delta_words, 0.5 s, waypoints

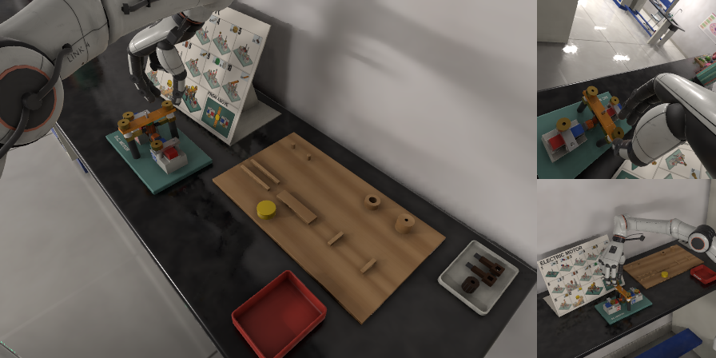R -248 463 709, -4 100 1, -94 -4 33, 38, tips 22 36 176, 34 96 178, 9 96 178, -14 57 94, -31 55 84. Base. Camera 606, -1 73 69, 100 1 0

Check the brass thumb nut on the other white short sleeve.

R down 16 tipaway 0 close 1t500500500i500500500m500500500r500500500l500500500 B500500500
